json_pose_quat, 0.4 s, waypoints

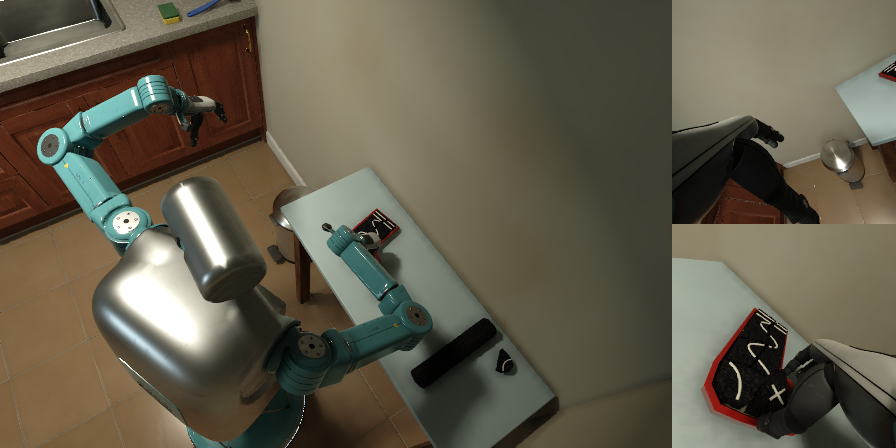R 516 -140 839, 0 0 -100, 91 -42 0, 44, tips 16 7 124, 15 86 126, 6 45 62. L 431 368 1130, 0 0 -100, -100 0 0, 96, tips 15 12 123, 21 -106 124, 4 -106 125. Base. Camera -90 -367 2055, 45 25 -86, 58 -82 6
{"right": {"position": [0.516, -0.140, 0.839], "rotation": [0.000, 0.844, 0.537, -0.001], "gripper": 0.044, "thumb": [0.016, 0.007, 0.124], "index": [0.015, 0.086, 0.126], "middle": [0.006, 0.045, 0.062]}, "left": {"position": [0.431, 0.368, 1.130], "rotation": [0.000, -0.707, 0.707, 0.000], "gripper": 0.096, "thumb": [0.015, 0.012, 0.123], "index": [0.021, -0.106, 0.124], "middle": [0.004, -0.106, 0.125]}, "base": [0.000, 0.000, 0.000]}

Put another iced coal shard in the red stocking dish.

{"right": {"position": [0.516, -0.139, 0.836], "gripper": 0.045, "thumb": [0.016, 0.006, 0.124], "index": [0.016, 0.088, 0.126]}}
